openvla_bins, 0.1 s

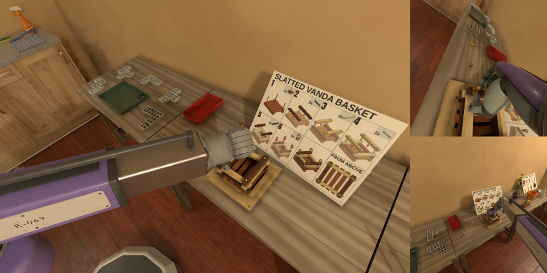R 57 88 739, 15 67 73, -42 -62 66, 8, tips 17 26 104, 18 63 105, 6 36 87, -8 31 78, -18 32 70. Base. Camera 1485, -14 -67 -73

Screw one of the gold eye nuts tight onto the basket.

128 128 128 123 104 102 21 128 128 128 128 127 128 128 128 128 128 128 128 128 128 128 128 128 128
